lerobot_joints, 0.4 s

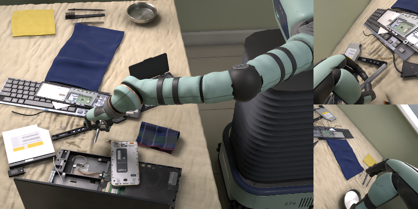R joints 129 77 -64 125 131 -116 117, 467 -145 291, 0 0 -100, 100 0 0, 81, tips 13 -10 103, 18 89 104, 3 90 105. L joints 106 63 -100 62 114 -42 22, 747 316 38, 0 0 -100, -98 19 0, 0, tips 14 -29 90, 16 -46 91, 5 -37 53. Torso joints 107. Camera 725 1306 1171, -10 -69 -72, -99 11 3
{"right_j1.pos": 128.7, "right_j2.pos": 76.7, "right_j3.pos": -64.4, "right_j4.pos": 125.3, "right_j5.pos": 131.0, "right_j6.pos": -116.2, "right_j7.pos": 117.2, "right_grip.pos": 100, "right_thumb_x.pos": 12.6, "right_thumb_y.pos": -10.3, "right_thumb_z.pos": 103.3, "right_index_x.pos": 17.8, "right_index_y.pos": 89.0, "right_index_z.pos": 104.3, "right_middle_x.pos": 3.4, "right_middle_y.pos": 89.6, "right_middle_z.pos": 105.3, "left_j1.pos": 105.6, "left_j2.pos": 63.2, "left_j3.pos": -100.3, "left_j4.pos": 62.4, "left_j5.pos": 113.8, "left_j6.pos": -42.2, "left_j7.pos": 22.2, "left_grip.pos": 0, "left_thumb_x.pos": 14.4, "left_thumb_y.pos": -29.1, "left_thumb_z.pos": 89.7, "left_index_x.pos": 15.6, "left_index_y.pos": -46.2, "left_index_z.pos": 91.0, "left_middle_x.pos": 5.5, "left_middle_y.pos": -37.5, "left_middle_z.pos": 53.3, "t1.pos": 106.7}

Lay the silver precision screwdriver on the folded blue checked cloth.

{"right_j1.pos": 128.7, "right_j2.pos": 76.7, "right_j3.pos": -64.3, "right_j4.pos": 125.3, "right_j5.pos": 131.0, "right_j6.pos": -116.2, "right_j7.pos": 117.2, "right_grip.pos": 100, "right_thumb_x.pos": 12.6, "right_thumb_y.pos": -10.3, "right_thumb_z.pos": 103.3, "right_index_x.pos": 17.8, "right_index_y.pos": 89.0, "right_index_z.pos": 104.3, "right_middle_x.pos": 3.4, "right_middle_y.pos": 89.6, "right_middle_z.pos": 105.3, "left_j1.pos": 117.1, "left_j2.pos": 68.8, "left_j3.pos": -113.6, "left_j4.pos": 78.7, "left_j5.pos": 97.7, "left_j6.pos": -42.5, "left_j7.pos": 56.0, "left_grip.pos": 0, "left_thumb_x.pos": 15.4, "left_thumb_y.pos": -35.1, "left_thumb_z.pos": 87.7, "left_index_x.pos": 16.6, "left_index_y.pos": -40.2, "left_index_z.pos": 89.1, "left_middle_x.pos": 5.5, "left_middle_y.pos": -37.7, "left_middle_z.pos": 52.2, "t1.pos": 106.7}
